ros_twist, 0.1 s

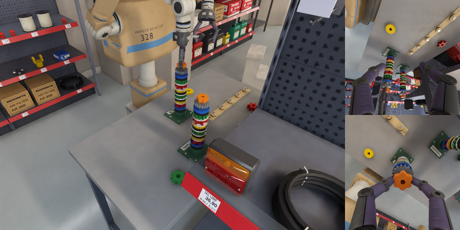R 395 -115 299, 0 0 -100, 60 -80 0, 34, tips 0 -25 146, 0 26 147. L 310 159 306, 29 -37 -88, 78 62 0, 74, tips 0 46 146, 0 -45 147. Base. Camera 987 -782 754, -53 55 -65, 71 70 1

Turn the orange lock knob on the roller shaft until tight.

right_twist: {linear: {x: 0.000, y: 0.000, z: 0.000}, angular: {x: 0.00, y: 0.00, z: 0.00}}
right_gripper: {position: 0.017}
right_thumb: {thumb_x: 0.000, thumb_y: 0.020, thumb_z: -0.005}
right_index: {index_x: 0.000, index_y: -0.012, index_z: -0.007}
left_twist: {linear: {x: 0.000, y: 0.000, z: 0.000}, angular: {x: 0.00, y: 0.00, z: 0.00}}
left_gripper: {position: 0.074}
left_thumb: {thumb_x: 0.000, thumb_y: 0.000, thumb_z: 0.000}
left_index: {index_x: 0.000, index_y: 0.000, index_z: 0.000}
cmd_vel: {linear: {x: 0.000, y: 0.000}, angular: {z: 0.00}}
